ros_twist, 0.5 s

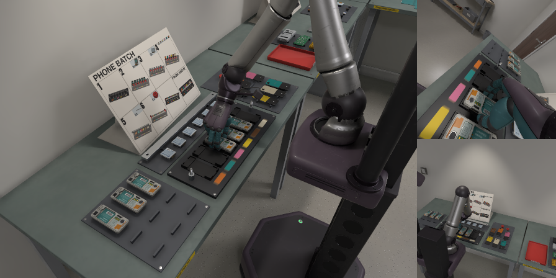R 383 120 17, -3 -1 -100, 0 100 -1, 40, tips 15 19 124, 23 74 125, 6 74 125, -10 42 56, -22 42 51. Camera 5 819 737, 39 -64 -67, -85 -52 0

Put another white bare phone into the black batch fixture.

twist: {linear: {x: 0.000, y: 0.000, z: -0.003}, angular: {x: -0.01, y: 0.02, z: 0.00}}
gripper: {position: 0.025}
thumb: {thumb_x: 0.000, thumb_y: 0.000, thumb_z: 0.000}
index: {index_x: 0.000, index_y: 0.000, index_z: 0.000}
middle: {middle_x: 0.000, middle_y: 0.000, middle_z: 0.000}
ring: {ring_x: 0.000, ring_y: 0.000, ring_z: 0.000}
little: {little_x: 0.000, little_y: 0.000, little_z: 0.000}
